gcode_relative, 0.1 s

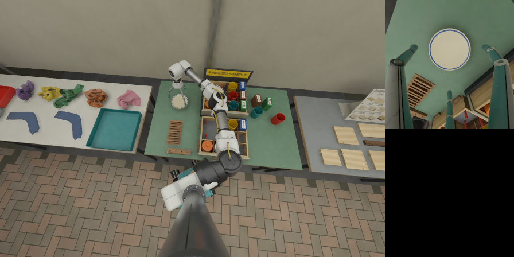R 698 -219 120, -2 0 -100, -40 -91 1, 175, tips 0 -97 200, 83 48 200, -84 48 200. Base. Camera 41 -24 1083, 33 -16 -93, -44 -90 0

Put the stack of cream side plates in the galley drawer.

G91 G1 X2.6 Y0.2 Z-14.3 A0.1 B-0.2 C0.4 S174.9
